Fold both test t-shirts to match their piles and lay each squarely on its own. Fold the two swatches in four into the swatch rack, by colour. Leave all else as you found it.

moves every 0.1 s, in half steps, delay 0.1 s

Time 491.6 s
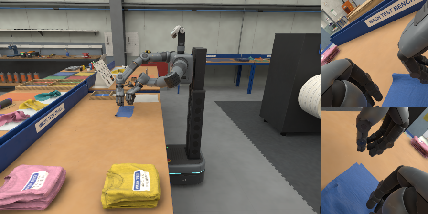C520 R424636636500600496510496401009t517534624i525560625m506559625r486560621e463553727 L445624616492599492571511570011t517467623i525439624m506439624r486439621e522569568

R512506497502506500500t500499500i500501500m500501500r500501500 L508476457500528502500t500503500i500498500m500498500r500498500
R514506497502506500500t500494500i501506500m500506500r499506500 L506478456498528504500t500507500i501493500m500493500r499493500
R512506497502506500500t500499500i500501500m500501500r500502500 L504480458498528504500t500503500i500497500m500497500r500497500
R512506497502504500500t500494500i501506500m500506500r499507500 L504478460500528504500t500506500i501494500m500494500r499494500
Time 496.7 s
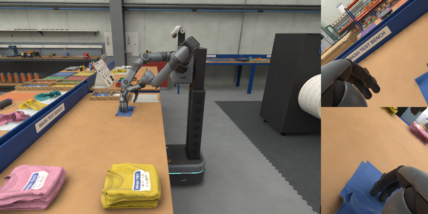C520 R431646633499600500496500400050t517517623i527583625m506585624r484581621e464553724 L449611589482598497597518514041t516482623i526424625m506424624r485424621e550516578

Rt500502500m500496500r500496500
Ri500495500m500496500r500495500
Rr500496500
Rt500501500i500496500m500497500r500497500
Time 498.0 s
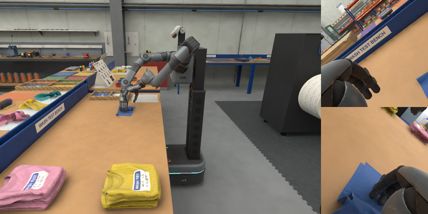C520 R431646633499600500496500400040t517520623i526577625m506577624r485572621e464553724 L449611589482598497597518514041t516482623i526424625m506424624r485424621e550516578

Rt502524493i499485497m500491498r500498500
Rt503527491i499483496m500490498r500497500
Rt502518494i499487497m500491499r500495500
Rt501508498i499492499m500495500r500495500
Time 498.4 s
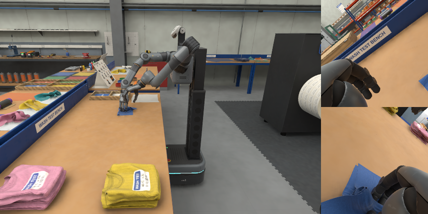C520 R431646633499600501496500400011t518540619i525565623m506570623r485570621e464553724 L449611589482598497597518514041t516482623i526424625m506424624r485424621e550516578

Rt500505499i499492499m500495500r500495500
Rt500502500i499493499r500495500
Rt500506498i499491498m500495499
Rt500506499m500495499r500496500
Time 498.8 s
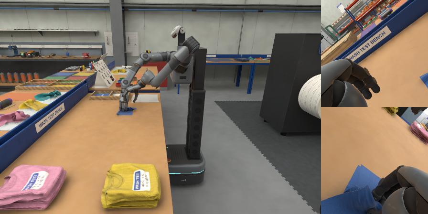C520 R431646633499600501496501400004t519543619i525562624m506565623r486564621e464553724 L449611589482598497597518514041t516482623i526424625m506424624r485424621e550516578

Rt501514494i499488495m500493498
Rt502515494i499488496r500498500
Rt502518491i499486495m500493498r500498500
Rt503519491
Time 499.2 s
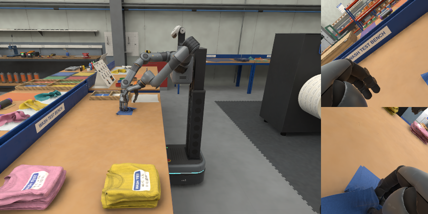C520 R431646633499600501496501400000t518544620i525560623m506562623r486560621e464553723 L449611589482598497597518514041t516482623i526424625m506424624r485424621e550516578

Ri499485494m500492497r500498500
Rt503520490i499484494r500498500
Rm500491497r500498500
hold
hold
Rt503521490i499483494m500491497r500499499
hold
Rr500498500
Rt503522489i499483493m500490496
Rt503523489i499482493r500498500
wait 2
Rt503523488m500489496r500498500
hold
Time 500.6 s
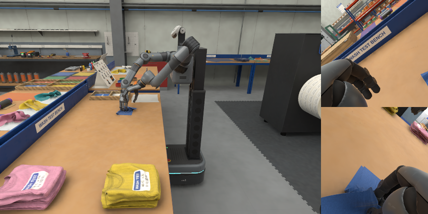C520 R431646633499600501496501400000t518544621i525559625m506561625r487555621e464553723 L449611589482598497597518514041t516482623i526424625m506424624r485424621e550516578

hold
Rt503524488i498481492
hold
hold
hold
Rm500489495
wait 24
R500502502
R500496504
R498486504
R498478504
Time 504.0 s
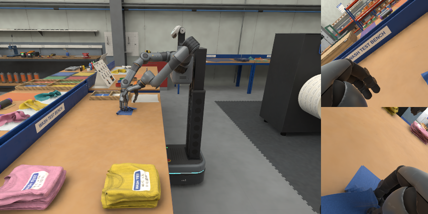C520 R431645633499600501496501400000t518544621i525559625m506561625r487554621e464552724 L448611589482598497597518514041t516482623i526424625m506424624r485424621e550516578

R500474504500502500500
R502474504
R498474502498502500500
R498476502
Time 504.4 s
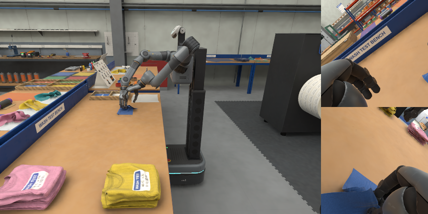C520 R431639634499600501495501400000t518544621i525559625m506561625r487554621e464547725 L449611589482598497597518514041t516482623i526424625m506424624r485424621e550516578

R498474502500502500500
R500474502
R500476502
R500476502500502500500
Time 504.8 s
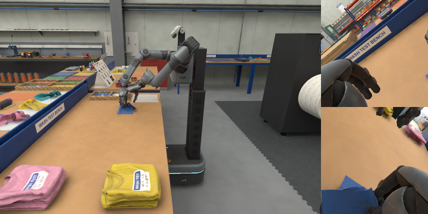C520 R430634634499600500494500400000t518544621i525559625m506561625r487554621e464543726 L448611589482598497597518514041t516482623i526424625m506424624r485424621e550516578

R500480502
R498486502
R498492502
hold
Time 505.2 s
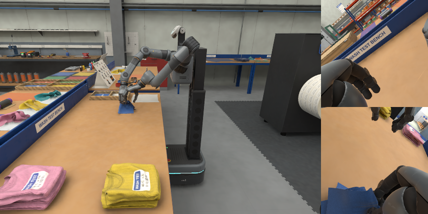C520 R430630635499600500493500400000t518544621i525559625m506561625r487554621e464540727 L449611589482598497597518514041t516482623i526424625m506424624r485424621e550516578

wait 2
R502500500498500500500
hold
R500500500
hold
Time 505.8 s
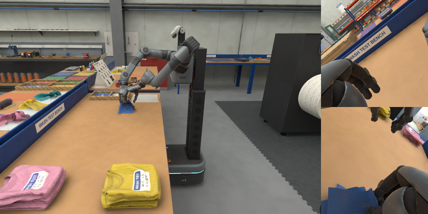C520 R430630635499600500493499400000t518544621i525559625m506561625r487554621e464540728 L448611589482598497597518514041t516482623i526424625m506424624r485424621e550516578

hold
hold
hold
hold
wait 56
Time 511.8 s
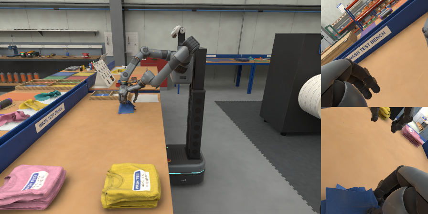C520 R430630635499600499493499400000t517544621i525559625m506561625r487554621e464540728 L448611589482598497597518514041t516482623i526424625m506424624r485424621e550516578

R500486502500504500500
R500472504500508500500
R501456508498512502500
R501446514496514502500
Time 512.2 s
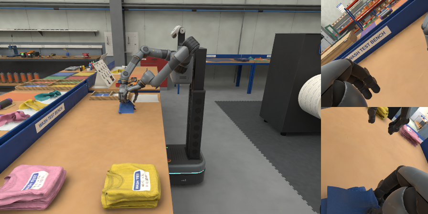C520 R430627635499600500490499400000t517544621i525559625m506561625r487554621e465537728 L448611589482598497597518514041t516482623i526424625m506424624r485424621e550516578

R498446516496516500500
R496452516498516500500
R494460518498518500500
R494466522498522500500
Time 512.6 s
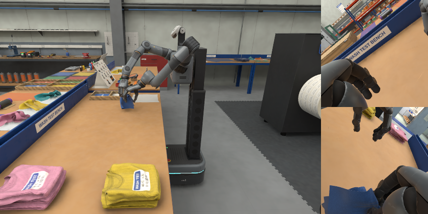C520 R430616638498600497479497402000t517544621i525559625m506561625r487554621e467526732 L449611589482598497597518514041t516482623i526424625m506424624r485424621e550516578

R491470525498524502500
R489472527496526502500
R487474533496526502500
R486476537498526502500
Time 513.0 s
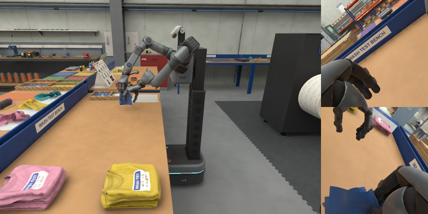C520 R428610643496600495462494408000t517544621i525559625m506561625r487554621e470517736 L449611589482598497597518514041t516482623i526424625m506424624r485424621e550516578

R484478541498526502500
R484478541498526502500
R482482544498526502500
R480486544498526502500
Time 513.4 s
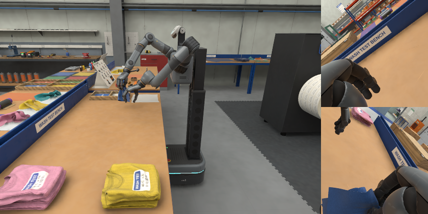C520 R424605651494600494445491417000t517544621i525559625m506561625r487554621e475509739 L448611589482598497597518514041t516482623i526424625m506424624r485424621e550516578

R482494538498522502500r500499500
R485498529498516502500
R492500517500508500500
R497500506
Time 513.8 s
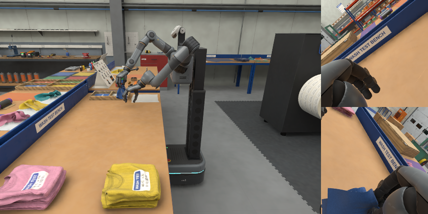C520 R420603660491599492432489428000t517544621i525559625m506561625r487553621e477504742 L449611589482598497597518514041t516482623i526424625m506424624r485424621e550516578

hold
hold
hold
hold
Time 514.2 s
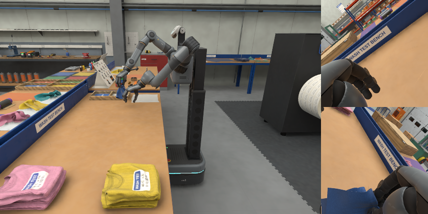C520 R420603660492599493431489428000t517544621i525559625m506561625r487553621e478504742 L448611589482598497597518514041t516482623i526424625m506424624r485424621e550516578

hold
hold
hold
hold
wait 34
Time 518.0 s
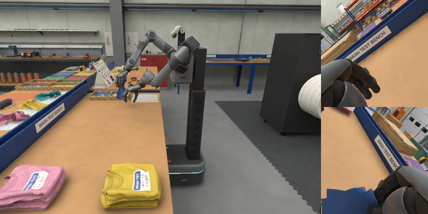C520 R420603660492599493431489428000t517544621i525559625m506561625r487553621e478504742 L448611589482598497597518514041t516482623i526424625m506424624r485424621e550516578

hold
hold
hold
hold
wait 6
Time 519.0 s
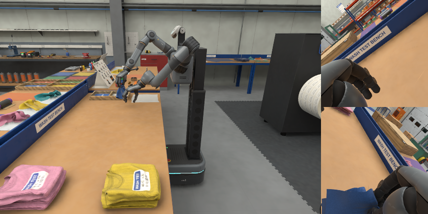C520 R420603660492599493431489428000t517544621i525559625m506561625r487553621e478504742 L448611589482598497597518514041t516482623i526424625m506424624r485424621e550516578

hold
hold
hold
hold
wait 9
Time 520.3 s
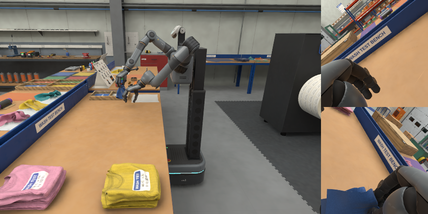C520 R420603660492599493431489428000t517544621i525559625m506561625r487553621e478504742 L448611589482598497597518514041t516482623i526424625m506424624r485424621e550516578

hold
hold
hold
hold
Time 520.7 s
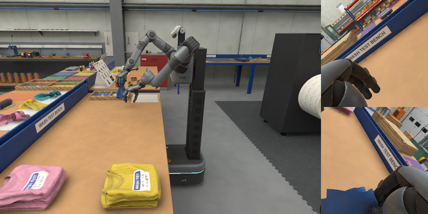C520 R420603660492599493431489428000t517544621i525559625m506561625r487553621e478504742 L448611589482598497597518514041t516482623i526424625m506424624r485424621e550516578

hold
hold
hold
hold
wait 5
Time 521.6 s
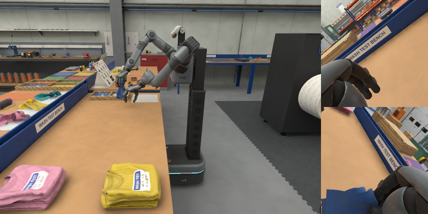C520 R420603660492599493431489428000t517544621i525559625m506561625r487553621e478504742 L448611589482598497597518514041t516482623i526424625m506424624r485424621e550516578

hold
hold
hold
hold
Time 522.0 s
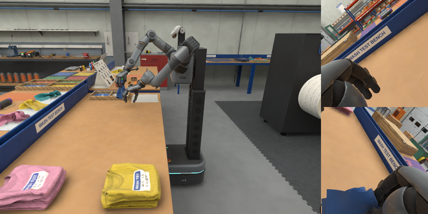C520 R420603660492599493431489428000t517544621i525559625m506561625r487553621e478504742 L448611589482598497597518514041t516482623i526424625m506424624r485424621e550516578

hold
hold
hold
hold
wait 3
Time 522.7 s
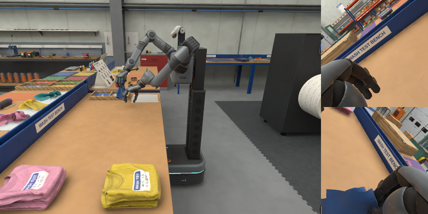C520 R420603660492599493431489428000t517544621i525559625m506561625r487553621e478504742 L448611589482598497597518514041t516482623i526424625m506424624r485424621e550516578

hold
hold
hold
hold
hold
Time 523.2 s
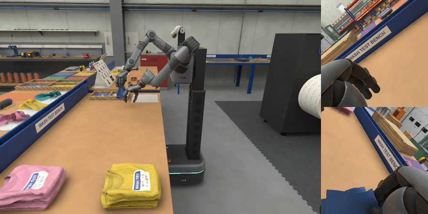C520 R420603660492599493431489428000t517544621i525559625m506561625r487553621e478504742 L448611589482598497597518514041t516482623i526424625m506424624r485424621e550516578

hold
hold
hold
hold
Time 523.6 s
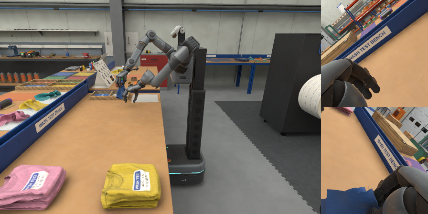C520 R420603660492599493431489428000t517544621i525559625m506561625r487553621e478504742 L448611589482598497597518514041t516482623i526424625m506424624r485424621e550516578

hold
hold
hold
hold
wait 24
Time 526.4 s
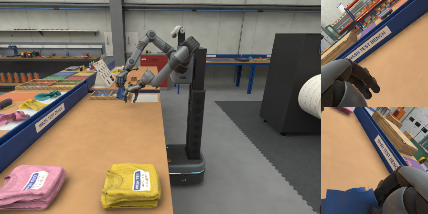C520 R420603660492599493431489428000t517544621i525559625m506561625r487553621e478504742 L448611589482598497597518514041t516482623i526424625m506424624r485424621e550516578

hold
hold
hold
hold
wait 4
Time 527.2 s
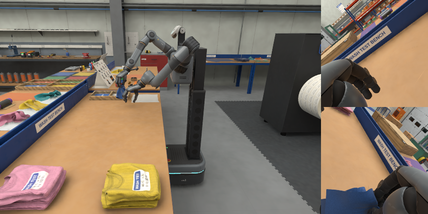C520 R420603660492599493431489428000t516544621i525559625m506561625r487553621e478504742 L448611589482598497597518514041t516482623i526424625m506424624r485424621e550516578

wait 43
R498494504500502500500 L495494510504502500500
R495490510500506500500 L488488521510502503500
R490484515500510502500 L479480532516502504500
R488480517500512502500 L472474541520502504500
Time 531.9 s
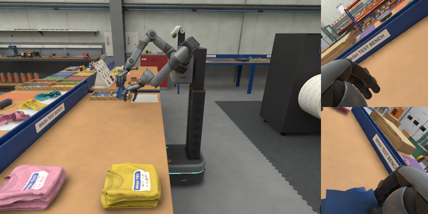C520 R419601662492599493429489430000t516544621i525559625m506561625r487553621e479503742 L447609592481598502597519514041t516482623i526424625m506424624r485424621e550516578

R486480521500512500500 L470472543522502504500
R486480521500512500500m500488495 L468472543524502504500t500499500r500501500
R486480521500512500500 L468472543524502504500i500501500m500501500
R486480521500514500500 L469472545522502504500
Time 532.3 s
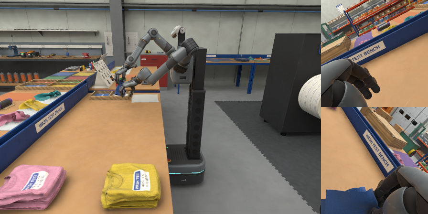C520 R416597666490599494423489437000t516544621i525559625m506560625r487553621e482499741 L440603602479596519597519516041t516482623i526424625m506424624r485425621e548518576

R486478519500514500500 L471474545522502504500
R484480519500512500500t505525487 L471474545522502506500
R484480521502512500500 L471474545522502506500
R486480521502512500500 L469474545524504504500
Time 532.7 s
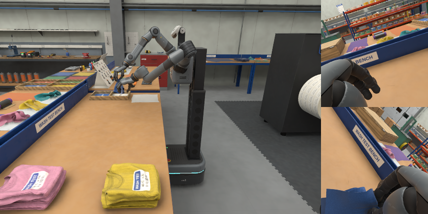C520 R412593670490599495417489445000t516544621i525559625m506560625r487553621e486495739 L433597612476591535597519517039t517481623i526425625m506425624r485425621e545522574

R488480521500512500500 L469474545524502504500
R486480521500514500500i498481492e512490503 L469472545522502504500
R486480521500514500500e512490501 L469472545522502506500t501496500i500502500m500501500
R488482519502512500500e515490495 L470474543522502506500t500501500i500499500m500499500
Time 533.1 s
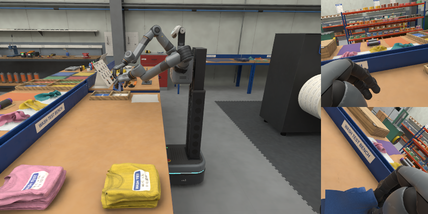C520 R409588675490599496412489453000t516544621i525558625m506560625r487553621e489493739 L427591623474583550597519518039t517481623i526425625m506425624r485425621e541528571

R486478517502512502500e515490493 L470472543522502506500t500501500i500500501m500501500e480576478
R488480519500514500500e515490493 L470474543522502504500t500501500i500500501m500500501r500501500e476582482
R486480521500514500500e513490493 L470474543522502504500i500501500m500501500
R486480519500512500500e511492493 L467472547522502504500
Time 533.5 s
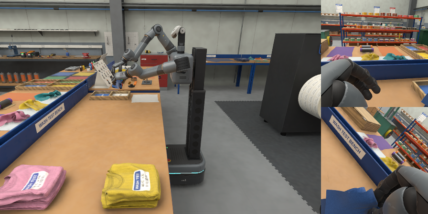C520 R406584679489599497408489462000t516544621i525558625m506560625r487553621e492490738 L420586633473572564596519520038t517481623i526426625m506426625r485425621e537543566

R484480521500512500500e508494503 L469476545522502504500
R484480521500514500500e501498514 L473476546524502504500t500501500i500501500
R486480519502514502500e496502524 L474474544523502506500t500499500
R488480517502512502500e491504529 L472474541522502506500
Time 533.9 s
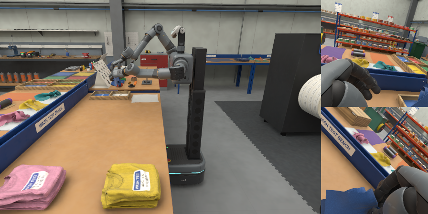C520 R403580683489599498405489471000t516544621i525558625m506560625r487553621e494489739 L414580643472559575596518521038t517481623i526427625m506426624r485426621e529557566

R488484515500510500500e491504525 L476478536518500504500
R491488511500506500500e492504517 L483484527512500501500
R495494506500504500500t505525487 L491494513506500501500
hold
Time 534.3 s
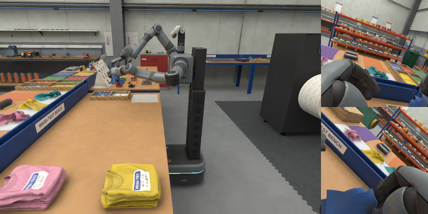C520 R401576686488599499403488477000t516544621i525558625m506560625r487553621e492490745 L409575650472550582596518522036t517480623i526427625m506426624r485426621e522567568

L502498500
L502498500
hold
R500500502
hold
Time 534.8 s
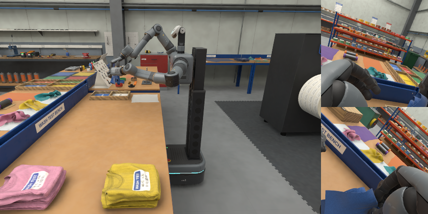C520 R401576686489599499403489478000t516544621i525558625m506560625r487553621e492490745 L409575650471550582596518523036t517480623i526427625m506426624r485426621e521568568

R500500502
hold
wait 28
L497502506500504498500t500501500r500501500
L495506512500506496500t500500501m500501500
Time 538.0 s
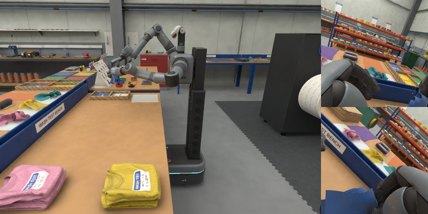C520 R400577686489599499403489478000t516544621i525558625m506560625r487553621e492490745 L409575650471550582596518523036t517480623i526427625m506426624r485426621e521568568

L492508517501510494500
L492512523499514492500t500499500
L490512523499514492500
L492512523499514490500t500499500i500501500m500501500r500501500
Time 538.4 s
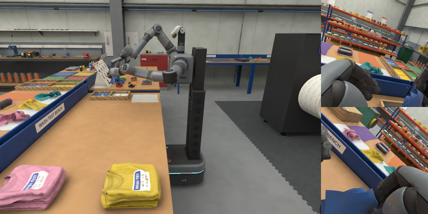C520 R400577686489599499403489478000t516544621i525558625m506560625r487553621e492490745 L408577654480551584598514515036t517480624i526427625m506427624r485427621e517563569

L493514525499514490500
L493514525499514492500
L495514526499510494500
L498514524
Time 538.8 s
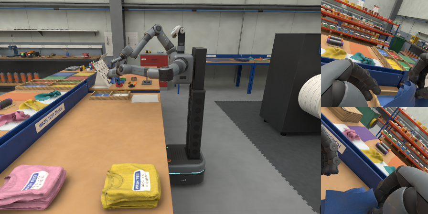C520 R400577686488599499403488478000t516544621i525558625m506560625r487553621e492490745 L407580659492552585600507505034t517479624i526428625m506428624r485428621e510560571

L498514524
R500498500 L498512524
L498510520
L499508514
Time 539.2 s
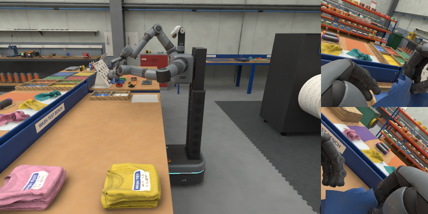C520 R400576686489599499403489478000t516544621i525558625m506560625r487553621e492490745 L406583665495552585600506503034t517479624i526428625m506428624r485428621e507563573

L501506506
hold
hold
hold
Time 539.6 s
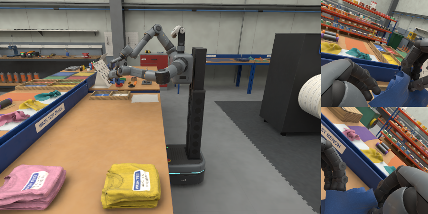C520 R400576686489599499403489478000t516544621i525558625m506560625r487553621e492490745 L406585666495552585600506503034t517479624i526428625m506428624r485428621e506565574

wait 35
Lt500498500i500502500m500501500r500501500
Lm500500501r500504500
Lt501489498i500506499m500502500
Lt500497500i500503500m500503500
Lt500493498i500504499m500503499r500505500
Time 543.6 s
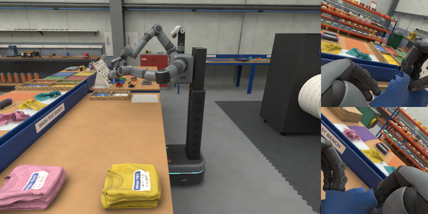C520 R400576686489599499403489478000t516544621i525558625m506560625r487553621e492490745 L406585666495552585600506503029t517475624i526431625m506429625r485431621e506565574

Lt499503500i500499500m500501500r500502500
Lt500498500i500503500m500505500r500504500
Lt500499501
Lt500499500i500501500m500502500
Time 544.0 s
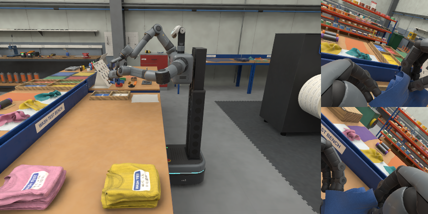C520 R400576686489599499403489478000t516544621i525558625m506560625r487553621e492490745 L406585666495552585600506503023t517472623i525433624m506432625r486434621e506565574

Lt501488497i499506498m500503499
Lt500498500i500502500m500502500r500501500
Lt500499501i500502501m500505500r500504500
Lt499501501i500501501
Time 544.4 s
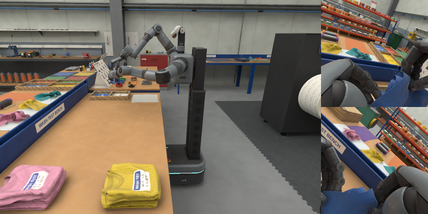C520 R400576686489599499403489478000t516544621i525558625m506560625r487553621e492490745 L406585666495552585600506503011t517465622i525439623m506437624r486436621e506565574

Lt500498500m500501500r500505500
Lt501489497i500506498m500503499r500505500
Lt500499500i500501500m500501500r500500499
Lt500497499i500503499m500502499r500503500
